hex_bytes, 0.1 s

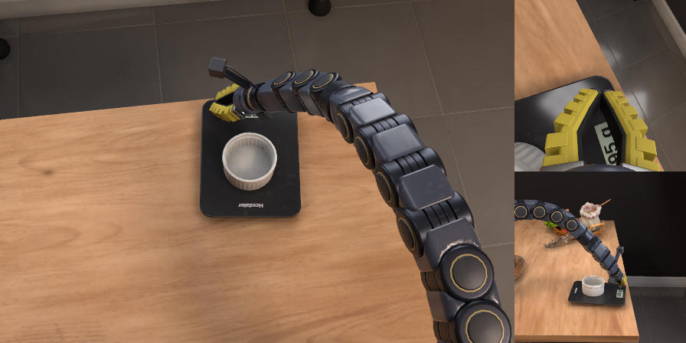R -11 968 517, -61 75 27, 39 -2 92, 0. Camera 1015, 5 93 38, 100 -5 0

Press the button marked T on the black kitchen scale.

7FE7F781C800800800FFF
